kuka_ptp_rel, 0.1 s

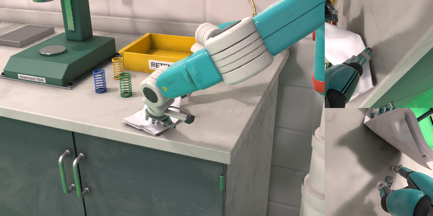R joints 43 15 -58 79 39 -62 3, 363 5 859, -9 -10 -99, 69 72 -14, 0, tips 20 55 58, 17 92 67, 3 27 42, -7 24 39, -14 25 36. L joints 64 55 -94 80 97 -34 -66, 364 214 853, 20 24 -95, -26 95 18, 21, tips 36 -69 49, 16 -96 62, 0 -103 65, -11 -96 64, -26 -82 55. Torso joints 428. Camera 6 912 1324, 39 -80 -45, -91 -42 -4

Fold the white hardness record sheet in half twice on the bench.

R: PTP_REL {A1 0.04, A2 -0.03, A3 0.01, A4 -0.13, A5 0.06, A6 0.03, A7 -0.07}
L: PTP_REL {A1 0.00, A2 -0.08, A3 0.03, A4 -0.12, A5 0.06, A6 -0.05, A7 -0.07}
L: GRIP(18.6)
L: SET_middle({middle_x 1.3, middle_y 0.0, middle_z -1.0})
